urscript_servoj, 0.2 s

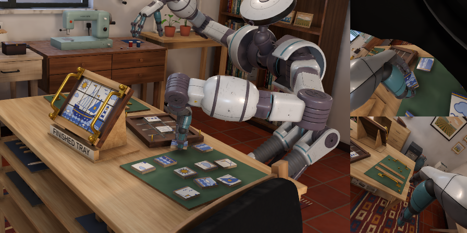R joints 13 91 58 123 95 -85 24, 560 -430 294, 0 0 -100, 98 21 0, 119, tips 21 -14 152, 30 130 154, 6 130 155. L joints 117 63 -77 89 123 -94 -88, 687 372 51, 0 0 -100, 44 90 0, 54, tips 21 -20 153, 30 -93 154, 5 -94 154. Torso joints 281. Base. Camera 1341 1846 693, -37 -87 -32, -93 36 8
servoj([0.2193, 1.5911, 1.0208, 2.1433, 1.6659, -1.4775, 0.4155]) # right
rq_move(0) # right
set_thumb([0.021, -0.014, 0.152]) # right
set_index([0.030, 0.130, 0.154]) # right
set_middle([0.006, 0.130, 0.155]) # right
servoj([2.0458, 1.1051, -1.3429, 1.5600, 2.1478, -1.6438, -1.5282]) # left
rq_move(140) # left
set_thumb([0.021, -0.020, 0.153]) # left
set_index([0.030, -0.093, 0.154]) # left
set_middle([0.005, -0.094, 0.154]) # left
set_torso([0.281])
set_base([0.000, 0.000, 0.0000])

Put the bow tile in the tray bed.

set_thumb([0.021, -0.013, 0.152]) # right
servoj([2.0506, 1.1093, -1.3344, 1.5785, 2.1510, -1.6299, -1.4870]) # left
rq_move(172) # left
set_thumb([0.021, -0.027, 0.152]) # left
set_index([0.029, -0.089, 0.153]) # left
set_middle([0.005, -0.092, 0.154]) # left
